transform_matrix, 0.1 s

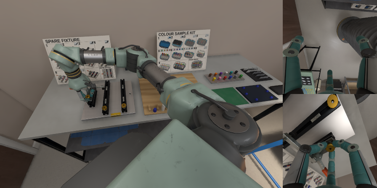R 559 -90 100, 0 0 -100, 13 99 0, 18, tips 0 -16 146, 17 6 146, -10 13 145. L 308 334 323, 0 0 -100, 0 -100 0, 142, tips 0 82 147, 71 -41 147, -71 -41 147. Base. Head -43 49. Camera 85 -52 552, 48 -45 -75, -68 -74 0
right matrix: -0.991 0.135 0.000 0.559 0.135 0.991 0.000 -0.090 0.000 0.000 -1.000 0.100; gripper: 0.018; thumb: 0.000 -0.016 0.146; index: 0.017 0.006 0.146; middle: -0.010 0.013 0.145
left matrix: 1.000 0.002 -0.001 0.308 0.002 -1.000 -0.003 0.334 -0.001 0.003 -1.000 0.323; gripper: 0.142; thumb: 0.000 0.082 0.147; index: 0.071 -0.041 0.147; middle: -0.071 -0.041 0.147
base: 0.000 0.000 0.000
head: -0.744 0.851

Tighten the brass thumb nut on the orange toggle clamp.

right matrix: -0.952 0.305 -0.001 0.558 0.305 0.952 -0.001 -0.091 0.001 -0.002 -1.000 0.102; gripper: 0.003; thumb: 0.000 0.008 0.131; index: -0.016 -0.006 0.124; middle: 0.012 -0.012 0.123
left matrix: 1.000 0.002 0.000 0.307 0.002 -1.000 -0.002 0.334 0.000 0.002 -1.000 0.323
